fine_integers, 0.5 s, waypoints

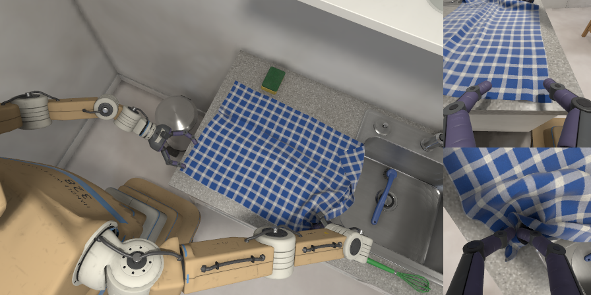R 308 -670 925, 14 22 -97, 84 -53 0, 0, tips 0 -10 144, 0 7 144. L 351 -172 955, 3 -85 -53, -100 -4 0, 78, tips 0 48 146, 0 -47 146. Camera 142 -389 1956, 27 12 -96, 43 -90 1
30796,-67012,92519,-26219,-14422,-3425,2,0,-990,14433,0,672,14445,35117,-17196,95517,16458,-15843,9121,7807,0,4784,14581,0,-4682,14628

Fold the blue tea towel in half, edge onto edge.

30657,-67354,93680,-26351,-14652,-3041,76,0,-117,14092,0,-828,13745,35224,-17498,95100,16440,-15830,9078,7844,0,4804,14579,0,-4623,14626
